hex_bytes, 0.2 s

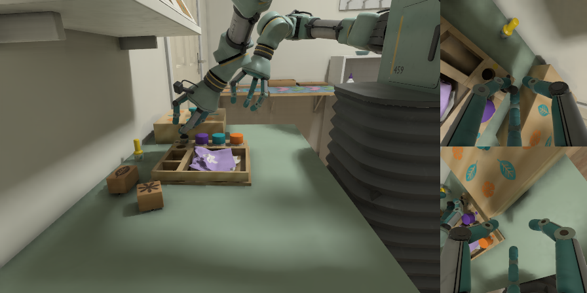R 75 142 784, -37 93 -10, 90 38 22, 60, tips 0 -38 147, 33 19 146, -33 19 146. L -112 183 669, -60 78 20, -72 -63 29, 20, tips 0 26 146, 14 -6 148, -13 -4 147. Base. Camera 261, -1 35 94, 100 3 0

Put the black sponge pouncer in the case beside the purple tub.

8008008008008008009408008008008008008008008008007FF7DD836800800800F6C800800800800800800800800800800800800
